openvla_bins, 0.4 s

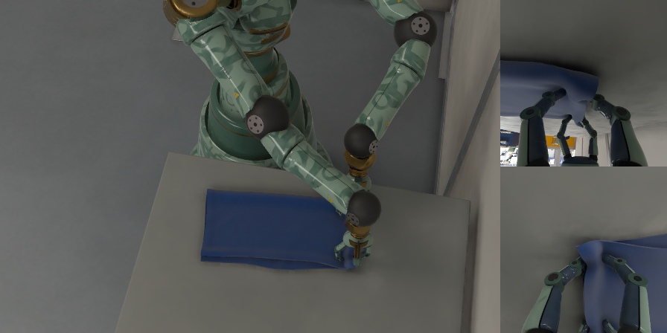R 210 186 1583, 1 63 78, -100 -5 6, 15, tips 0 -1 97, 0 25 97. L 215 97 1636, -1 85 52, 100 5 -6, 19, tips 0 6 96, 0 -24 97. Camera 1479, -3 -50 -86

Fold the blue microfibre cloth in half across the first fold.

128 128 128 128 128 128 0 128 147 109 128 94 105 128 128 128 128 128 128 35 128 124 128 128 128 128
